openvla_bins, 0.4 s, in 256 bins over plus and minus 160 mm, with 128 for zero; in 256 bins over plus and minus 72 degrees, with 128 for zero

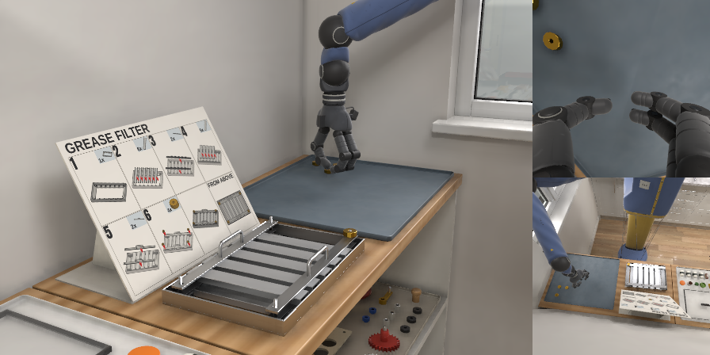R 178 -21 1619, 1 96 27, 55 22 -81, 26, tips 0 -25 159, 15 24 160, -15 24 161. Base. Camera 488, -1 -96 -28

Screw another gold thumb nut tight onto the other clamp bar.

130 111 190 128 91 117 44 128 128 128 128 128 128 128 128 128 128 128 128
